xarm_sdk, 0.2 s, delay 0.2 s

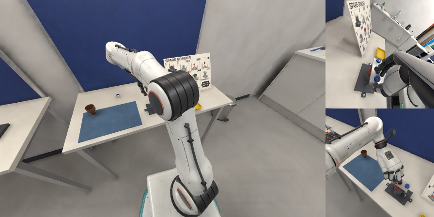R 596 79 150, 0 0 -100, -17 -99 0, 35, tips 21 39 177, 33 95 178, 9 95 178, -14 57 94, -31 56 85. Camera 20 137 592, 68 -17 -72, -25 -97 0
arm.set_servo_cartesian([596.4, 78.9, 150.1, 179.9, -0.1, -9.9])
arm.set_gripper_position(216)
arm.move_thumb(21.3, 38.7, 176.6)
arm.move_index(33.4, 94.7, 178.3)
arm.move_middle(8.8, 94.6, 177.8)
arm.move_ring(-13.9, 57.1, 93.7)
arm.move_little(-30.5, 55.8, 84.7)

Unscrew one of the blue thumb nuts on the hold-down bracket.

arm.set_servo_cartesian([596.3, 79.0, 144.1, 179.9, -0.1, -9.9])
arm.set_gripper_position(199)
arm.move_thumb(21.3, 41.2, 176.7)
arm.move_index(33.5, 91.4, 178.2)
arm.move_middle(8.8, 91.5, 177.8)
arm.move_ring(-13.9, 56.9, 94.5)
arm.move_little(-30.3, 55.8, 84.7)
